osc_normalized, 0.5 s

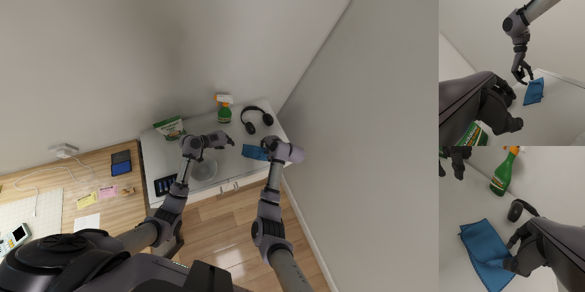R 558 -141 96, -4 4 -100, 85 52 -2, 10, tips 15 29 124, 22 65 126, 5 44 74, -11 40 66, -27 37 60. L 499 59 143, 26 -39 -89, -48 74 -47, 25, tips 15 -19 125, 23 -74 126, 5 -44 74, -11 -40 66, -27 -37 60. Base. Camera 213 16 870, 35 11 -93, 29 -96 0

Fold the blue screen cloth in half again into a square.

[0.009, 0.003, -0.089, 0.000, 0.000, 0.000, 0.95, 0.001, 0.026, -0.009, -0.005, -0.035, -0.010, 0.000, 0.000, 0.000, 0.000, 0.000, 0.000, 0.001, 0.007, -0.007, 0.000, 0.000, 0.000, 0.000, 0.000, 0.000, 0.49, 0.000, 0.000, 0.000, 0.000, 0.000, 0.000, 0.000, 0.000, 0.000, 0.000, 0.000, 0.000, 0.000, 0.000, 0.000, 0.000, 0.000, 0.000]
